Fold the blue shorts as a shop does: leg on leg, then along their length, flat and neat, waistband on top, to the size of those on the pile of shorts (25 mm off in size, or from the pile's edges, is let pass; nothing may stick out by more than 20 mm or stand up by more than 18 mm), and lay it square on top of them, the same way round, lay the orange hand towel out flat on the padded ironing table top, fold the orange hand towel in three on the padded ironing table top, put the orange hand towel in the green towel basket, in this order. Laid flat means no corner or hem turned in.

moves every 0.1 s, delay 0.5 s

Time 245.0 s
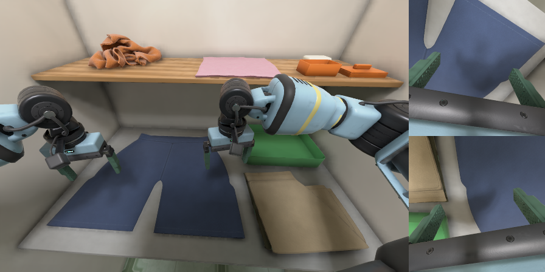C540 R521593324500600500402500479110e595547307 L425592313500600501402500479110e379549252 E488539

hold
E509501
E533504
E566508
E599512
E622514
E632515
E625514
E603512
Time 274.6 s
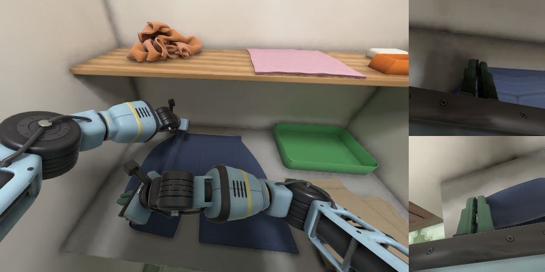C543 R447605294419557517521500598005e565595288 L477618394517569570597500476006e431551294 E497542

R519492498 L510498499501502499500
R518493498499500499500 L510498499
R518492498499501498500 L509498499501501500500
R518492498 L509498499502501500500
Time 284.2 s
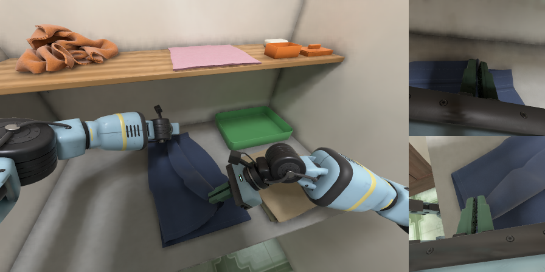C543 R510609296426567492489500599005e621583273 L461619388491563577599500511006e421553291 E497542

R510512502 L506504501
R509511502 L505504501500499500500
R508509502 L504503502
R504506501 L503502501
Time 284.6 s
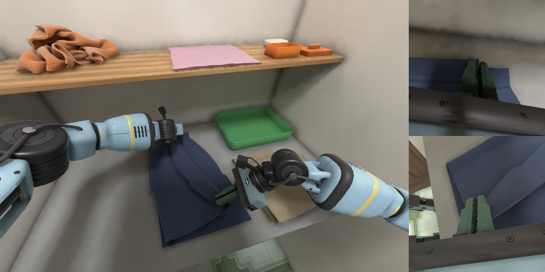C543 R515615298426567492489500599005e624584269 L464621389490564576599500513006e425555292 E497542

hold
R500500500
hold
hold
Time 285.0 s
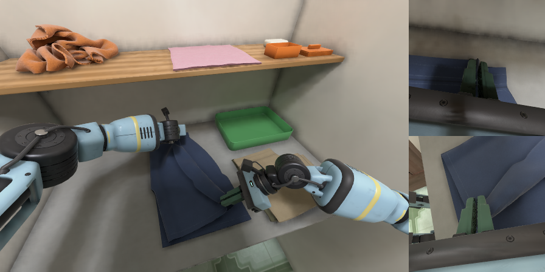C543 R519619299426567492489500599005e627584266 L466623390489564576599500514006e428557293 E497542

L501501500
L503502500
L505503500
L505503501
L505503501499500499500
L505503500
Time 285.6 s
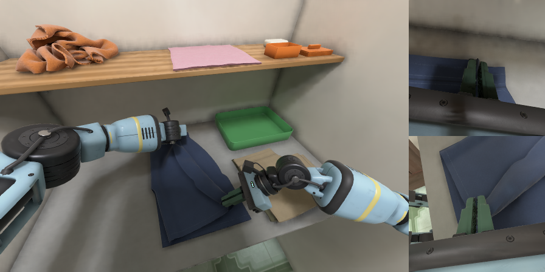C543 R519620299426567492489500599005e627585266 L467623390489564576599500514006e428557293 E497542

L505502500500500500500
L504501500500500500519
L503501501
L504500502500500500538
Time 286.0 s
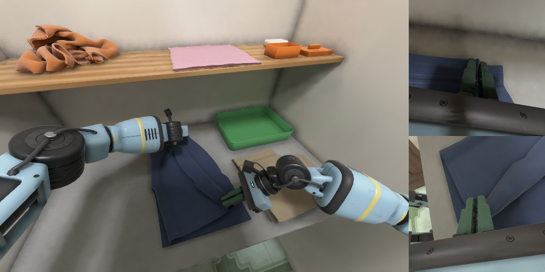C543 R519620299426567492489500599005e627585266 L469624390489564576599500514006e430559293 E497542

L506500502
L507499501500500500521
L507498502
L508497502
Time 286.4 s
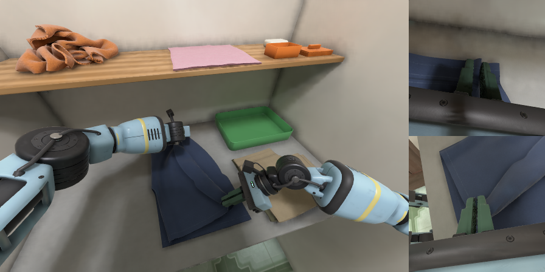C543 R519620299426567492489500599005e627584266 L470625390489565575599500514025e432559293 E497542

L508496501
L507493501e507494501
L504488499
L502484496
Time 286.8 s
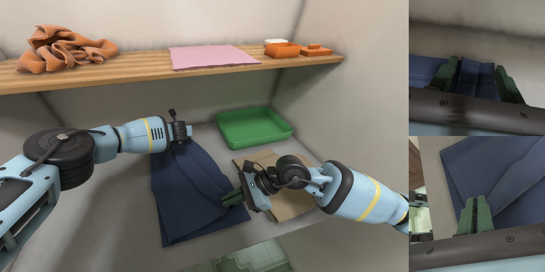C543 R519620299426567492489500599005e627585266 L473624391489565575599500514060e435560293 E497542

L499485492
L497485490
L496490490
L495494492
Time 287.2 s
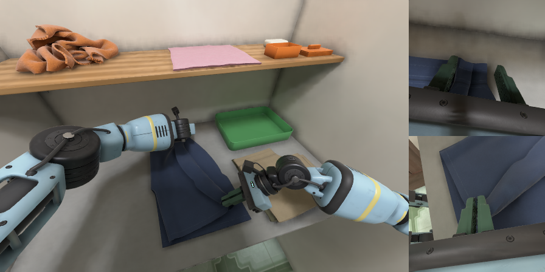C543 R519620299426567492489500599005e627585266 L476621391489565576599500514060e437558294 E497542

L497497496
L499499499
hold
hold
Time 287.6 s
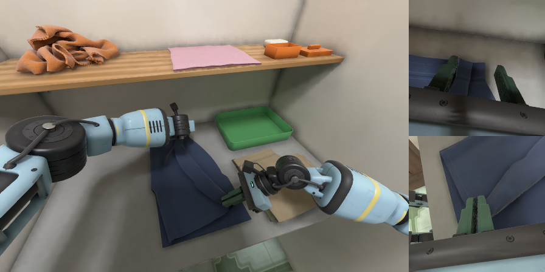C543 R519620299426567492489500599005e627585266 L475615388489565576599500514060e431553294 E497542

R501501500500500500507 L498500500
R502503499500500500527 L496500500
R503503495 L494501499
R502501491500500500524 L494501499
R502499490 L493500499
